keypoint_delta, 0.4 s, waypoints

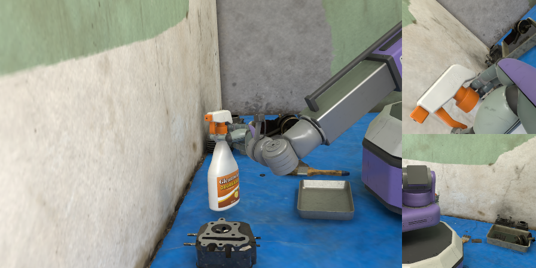R 25 339 1183, -90 0 44, 44 0 90, 48, tips 13 13 122, 20 77 123, 4 75 122, -13 76 119, -28 86 105. Camera 591, -2 28 96, 100 7 0

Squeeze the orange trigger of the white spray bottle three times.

R511479501507500514494500487t505510499i501492499m500498499r500499500l500503499
